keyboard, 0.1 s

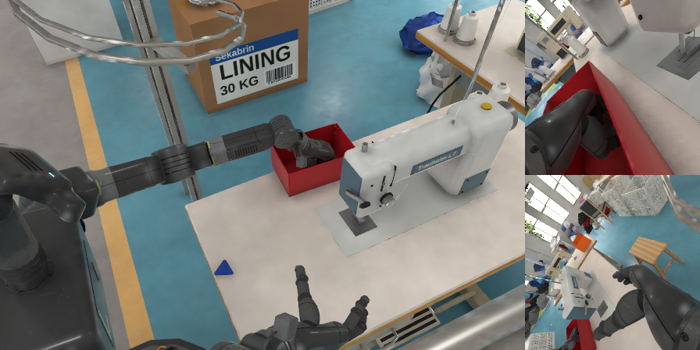R 73 646 320, 24 24 94, 86 39 -32, 96, tips 15 -12 123, 21 106 124, 4 106 125, -13 107 122, -28 104 102. L 118 959 855, 4 100 1, -96 4 -26, 4, tips 18 -33 106, 18 -59 108, 6 -45 64, -10 -42 58, -22 -41 52. Camera 1726, -5 75 67, 100 6 0

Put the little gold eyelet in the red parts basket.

L> z4 thumb -1 2 0 index -1 -4 0 middle 0 1 2 ring 0 0 1
